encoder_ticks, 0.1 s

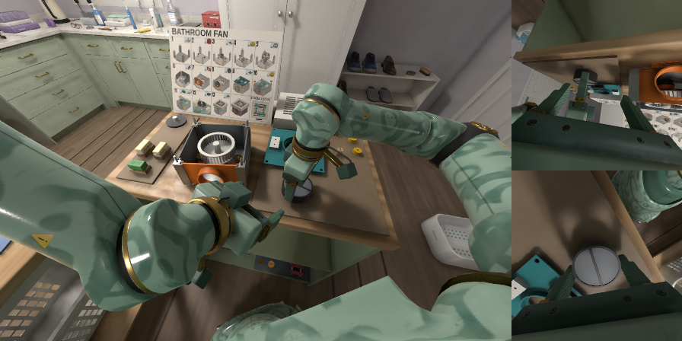R joints 81 51 -66 131 -143 130 172, 398 -200 898, -1 0 -100, -60 80 1, 77. L joints 134 9 -115 143 50 -64 -54, 349 -75 965, 45 -63 -64, 83 56 2, 92. Torso joints 235. Base. Head -17 50. Camera 185 -23 1264, 61 -19 -77, -29 -96 0
2965,2625,1293,3535,419,3528,4008,77,3574,2146,738,3680,2612,1316,1438,92,235,0,0,2048,1855,2618

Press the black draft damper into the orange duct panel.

2945,2619,1317,3537,394,3556,4019,75,3575,2146,739,3681,2614,1315,1439,92,234,0,0,2048,1856,2618
